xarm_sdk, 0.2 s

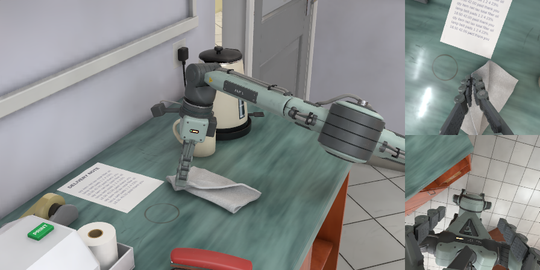R 332 27 259, 0 0 -100, 0 -100 0, 116. L 348 716 44, 6 20 -98, 97 -26 1, 3. Camera -591 962 614, 86 -27 -43, -30 -95 -1
right.set_servo_cartesian([332.1, 26.9, 259.3, -179.9, 0.0, 0.0])
right.set_gripper_position(850)
left.set_servo_cartesian([348.4, 715.9, 43.9, 179.6, -12.4, 75.1])
left.set_gripper_position(22)

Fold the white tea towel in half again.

right.set_servo_cartesian([332.2, 26.7, 259.2, -179.9, 0.0, 0.0])
left.set_servo_cartesian([353.3, 712.4, 49.9, 181.3, -13.5, 71.2])
left.set_gripper_position(0)
